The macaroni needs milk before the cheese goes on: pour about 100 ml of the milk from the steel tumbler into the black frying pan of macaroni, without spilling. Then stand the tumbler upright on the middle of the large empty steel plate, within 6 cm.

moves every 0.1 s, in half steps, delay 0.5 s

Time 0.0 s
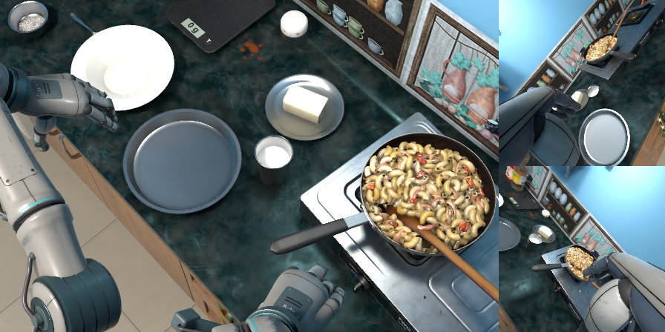C563 R505714306500600500553500585093t515490622i521603619m504605623r487605619l472601598e465702211 L425734385500600500406500467093t515510622i521397619m504395623r487394619l472398598e440705308

hold
L505504504
L511508510
L524518520498500499500
L537530533496498498500
L553544546494494495500
L563554553489492490500
L568556557483488485500
L565556558478484481500
L559554553476482480500
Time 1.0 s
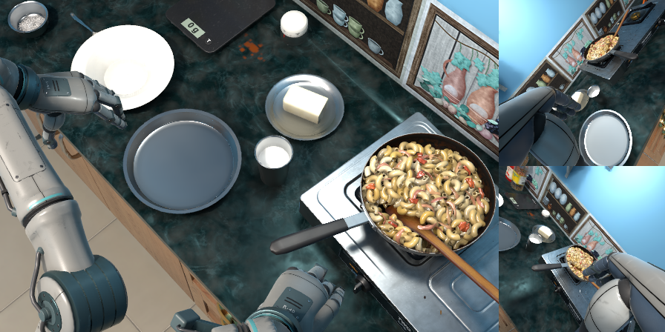C563 R505714306500600500553500585093t515490622i521603619m504605623r487605619l472601598e465702211 L432739391501600498406500466093t515510622i521397619m504395623r487394619l472398598e443708312

L553550546476482477500
L550548540476482477500e514554549
L543546534476480477500
L536544531475480479500
L534542527473480478500
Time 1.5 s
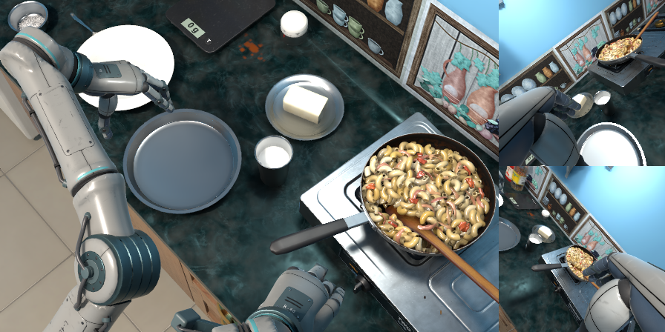C563 R505714306500600500553500585093t515490622i521603619m504605623r487605619l472601598e464702211 L450754405517596480412506453093t515510622i521397619m504395623r487394619l472398598e450720327

L532540526474482476500
L532540526474482476500
L533540525475482479500
L533540520475480479500
L533540518475480479500
